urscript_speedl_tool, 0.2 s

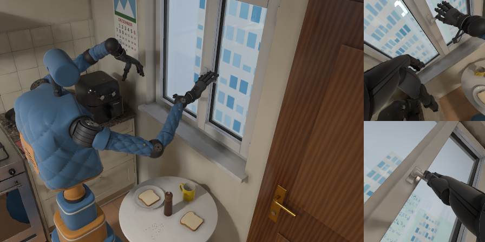R 184 817 1581, 65 47 60, 37 -88 29, 28, tips 58 103 74, 33 143 96, 6 153 101, -22 144 97. L -234 742 1553, 0 100 0, -75 0 -66, 96, tips 17 13 122, 29 -106 123, 6 -107 125, -18 -107 121. Camera 2221, 3 55 83, 100 -5 0

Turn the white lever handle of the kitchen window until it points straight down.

speedl(in_tool([-0.011, -0.045, 0.059, 0.00, 0.00, 0.00]), a=5) # right
rq_move(180) # right
set_thumb([0.000, 0.000, 0.000]) # right
set_index([0.000, 0.000, 0.000]) # right
set_middle([0.000, 0.000, 0.000]) # right
set_ring([0.000, 0.000, 0.000]) # right
speedl(in_tool([0.000, 0.000, 0.000, 0.00, 0.00, 0.00]), a=5) # left
rq_move(0) # left
set_thumb([0.000, 0.000, 0.000]) # left
set_index([0.000, 0.000, 0.000]) # left
set_middle([0.000, 0.000, 0.000]) # left
set_ring([0.000, 0.000, 0.000]) # left
